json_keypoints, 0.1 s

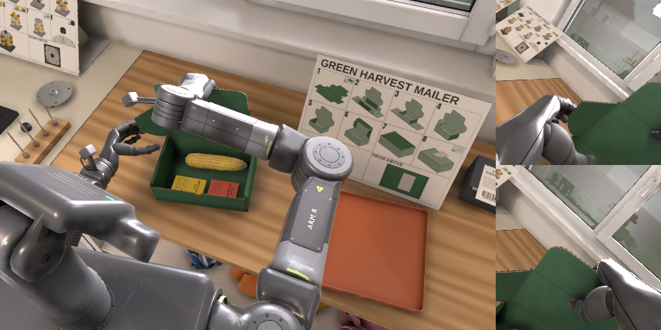R 559 55 998, 27 1 -96, 96 4 27, 0, tips 15 38 124, 21 50 124, 2 50 124, -13 51 122, -29 53 109. L 501 177 917, 63 -72 -27, -75 -66 0, 71, tips 15 -4 125, 21 -90 126, 4 -91 125, -12 -91 122, -27 -90 109. Base. Camera -73 -234 1728, 55 14 -83, 21 -98 -3
{"right": {"points": [526.5, 53.3, 1112.9, 549.8, 54.1, 994.8, 569.1, 55.0, 1000.3], "thumb": [14.7, 38.2, 123.6], "index": [20.5, 49.8, 124.2], "middle": [1.7, 50.3, 124.4], "ring": [-13.2, 50.8, 121.8], "little": [-28.6, 52.7, 109.0]}, "left": {"points": [425.0, 263.4, 949.4, 466.7, 146.6, 916.5, 535.3, 206.5, 916.7], "thumb": [15.2, -4.3, 124.6], "index": [21.2, -89.6, 125.6], "middle": [4.4, -91.0, 125.5], "ring": [-12.3, -91.3, 121.7], "little": [-27.4, -89.8, 109.0]}, "base": [0.0, 0.0, 0.000]}

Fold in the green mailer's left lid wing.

{"right": {"points": [527.3, 52.5, 1108.6, 550.5, 53.4, 990.5, 569.7, 54.0, 996.0], "thumb": [21.1, 76.2, 101.6], "index": [19.1, 31.7, 114.5], "middle": [5.0, 40.6, 118.8], "ring": [-11.5, 43.2, 118.1], "little": [-27.2, 50.3, 108.2]}, "left": {"points": [399.3, 243.8, 945.6, 449.3, 130.4, 912.8, 513.1, 194.5, 912.9], "index": [20.9, -89.7, 125.3], "middle": [4.3, -89.5, 124.7], "ring": [-12.2, -89.3, 121.8], "little": [-27.6, -91.4, 109.3]}, "base": [0.0, 0.1, 0.000]}
